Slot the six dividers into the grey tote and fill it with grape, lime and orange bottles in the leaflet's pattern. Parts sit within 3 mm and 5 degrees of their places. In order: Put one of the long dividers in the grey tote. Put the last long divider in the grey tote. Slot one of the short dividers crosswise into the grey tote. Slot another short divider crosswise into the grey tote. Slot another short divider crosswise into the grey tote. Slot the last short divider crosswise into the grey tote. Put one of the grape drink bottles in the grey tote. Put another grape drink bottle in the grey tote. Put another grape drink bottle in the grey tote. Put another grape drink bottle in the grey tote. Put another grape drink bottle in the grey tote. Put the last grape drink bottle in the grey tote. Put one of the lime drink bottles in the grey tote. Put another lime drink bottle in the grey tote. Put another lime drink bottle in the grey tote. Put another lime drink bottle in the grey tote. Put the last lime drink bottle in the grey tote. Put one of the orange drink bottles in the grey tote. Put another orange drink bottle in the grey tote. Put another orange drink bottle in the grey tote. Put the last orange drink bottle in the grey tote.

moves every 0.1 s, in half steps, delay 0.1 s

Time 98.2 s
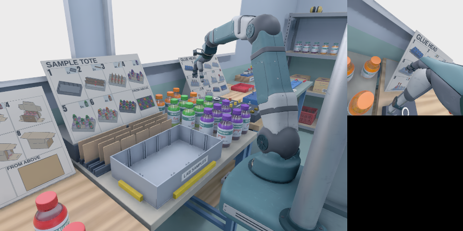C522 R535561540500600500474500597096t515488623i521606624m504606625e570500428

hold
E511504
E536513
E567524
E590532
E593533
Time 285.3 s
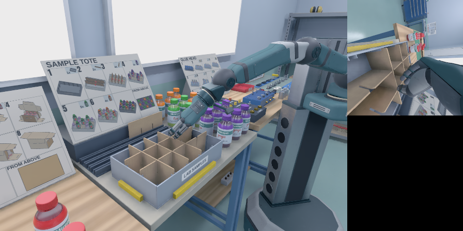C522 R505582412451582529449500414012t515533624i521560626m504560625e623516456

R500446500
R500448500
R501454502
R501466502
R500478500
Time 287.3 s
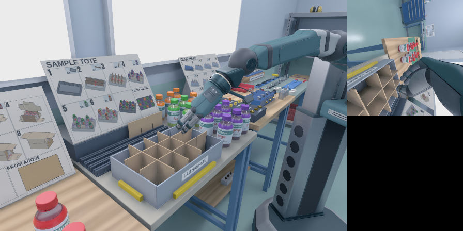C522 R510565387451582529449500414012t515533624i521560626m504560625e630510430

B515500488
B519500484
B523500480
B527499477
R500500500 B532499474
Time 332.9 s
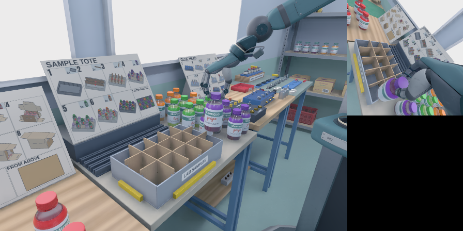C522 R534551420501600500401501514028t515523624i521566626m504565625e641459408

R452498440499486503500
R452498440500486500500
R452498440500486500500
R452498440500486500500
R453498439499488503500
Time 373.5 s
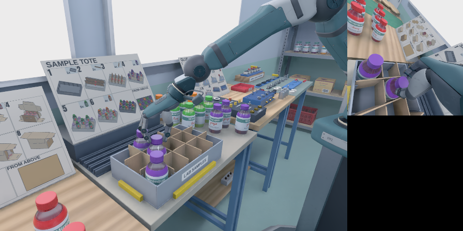C522 R489577392500600500400500493030t515523625i521569626m504568626e595482403

Rt500489500i500512500m500512500
Rt500493500i500509500
Rm501505500
Ri500500499
hold
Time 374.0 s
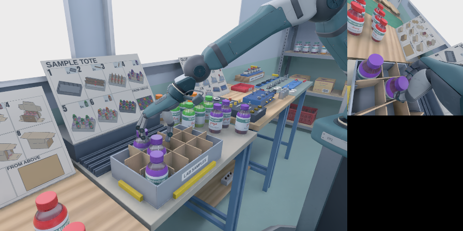C522 R489577392500600500400500493051t515514625i521580626m504580626e595482403

hold
Rt500501500
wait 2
R500496500
R500490500
R500480500
R500472500
R500460500
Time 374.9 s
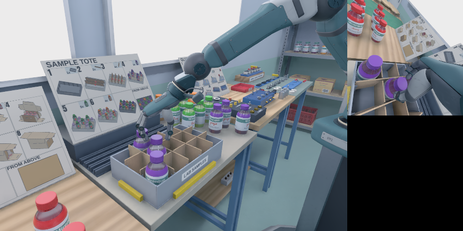C522 R489575392500600500400500493050t515514624i521579625m505580626e596481403

R503452501
R511448513500502500500
R522450529500506500500
R537468549500510500500
R550488566499512498500
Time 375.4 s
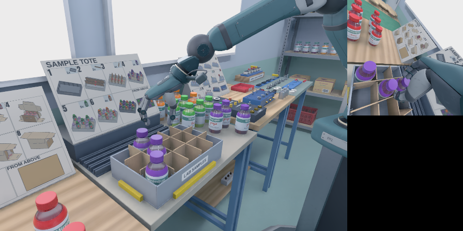C522 R491563395500600500400500495050t515514624i521579625m505580626e602476404

R556498572499514498500
R557502574500514500500
R558502576502514499500
R558500578501514497500
R558500578499516498500
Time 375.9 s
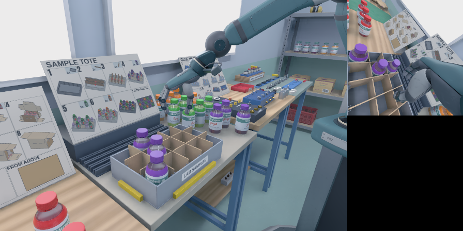C522 R506562414499600500400499508050t515514624i521579625m505580626e613469409

R556500579500518500500
R558502578500518500500
R558502578501518497500
R557500581501518497500
R555500581502518499500
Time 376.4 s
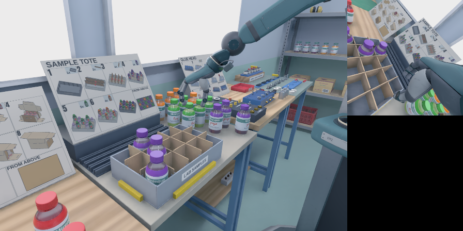C522 R521562434500600499403500524050t515514624i521579625m505580626e624464413

R557500581500520500500
R558498578499520498500
R559500580501520497500
R559502580502520499500
R561502579500522500500
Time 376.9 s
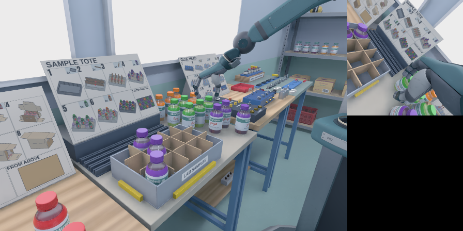C522 R536562455500600499409500542050t515514624i521579625m505580626e632462416

R560502577500522500500
R557506574502520499500
R550514566501516497500
R532526542501510497500
R514534519500504500500
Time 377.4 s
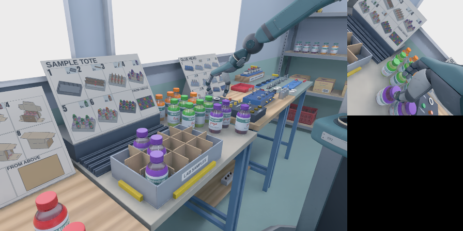C522 R550563474500600500418500558050t515514624i521579625m505580626e636461419

R504528507
R501516504
hold
R503502501500500500500
hold
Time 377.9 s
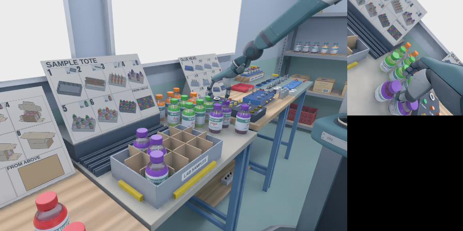C522 R552569476500600500420500559050t515514624i521579625m505580626e633462421

R500500500
hold
R500504500
R500508500
R500514500
R499520498
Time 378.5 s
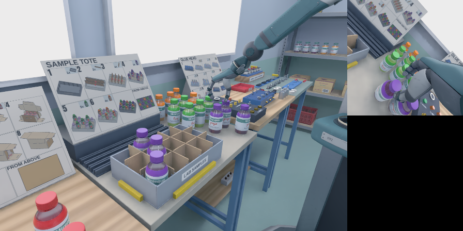C522 R552571476500600500420500559050t515514624i521579625m505580626e632463422

R499524498
R500524500
R500522500
R500520500
R498514501
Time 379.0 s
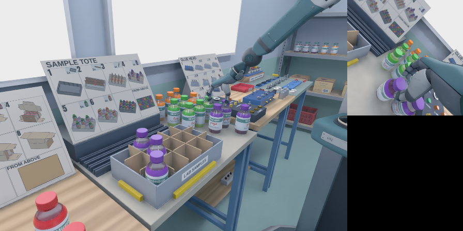C522 R552576476500600500420500559050t515514624i521579625m505580626e630464424

R498508501
hold
hold
hold
Rt500505500i500496501m500494500
hold
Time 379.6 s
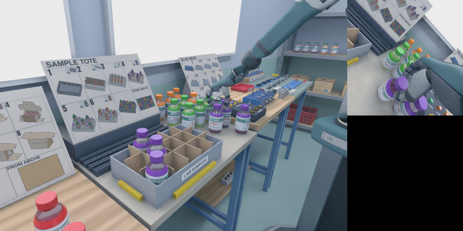C522 R552578476500600500420500559050t515515624i521579625m505580626e628464425

Rt500505500i500495500m500494500
Rt500504500i500494500m500494500
Rt500504500i500494500m500494500
Rt500504500i500495500m500494500
Rt500504500i500494500m500494500
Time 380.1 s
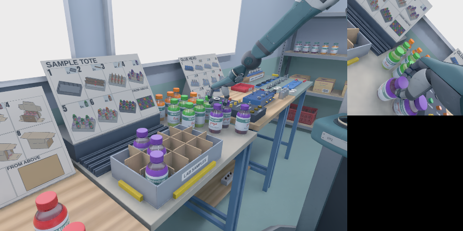C522 R552578476500600500420500559033t515522625i521570626m505569626e628464425

Rt500501500i500498500m500499500
Rt500508498i500495498m500498498
Rt501517496i500490497m500495498
Rt502522494i499487496m500493497
hold
Ri499486496m500492497
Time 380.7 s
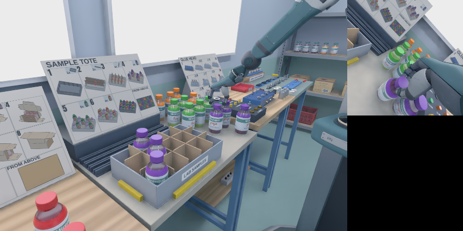C522 R552578476500600500420500559028t515524624i521568625m504567625e628464425

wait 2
R501498502
R503494501
R502488499
R500478500
R498460501
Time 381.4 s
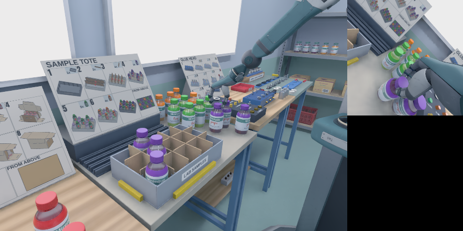C522 R552577476500600500420500559028t515524624i521568625m504567625e629464424

R500442500
R501436497
R499436498
R494436495500498500500
R493438490500496500500
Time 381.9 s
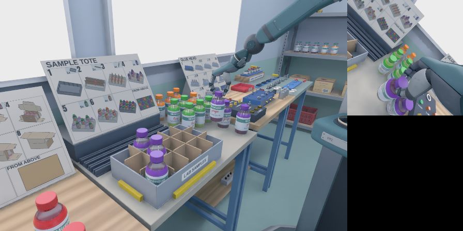C522 R551562476500600500419500559028t515524624i521568625m504567625e636461419

R484444476500492500500
R473456460500488500500
R462472447500486500500
R455488439500484500500
R454494435500482500500
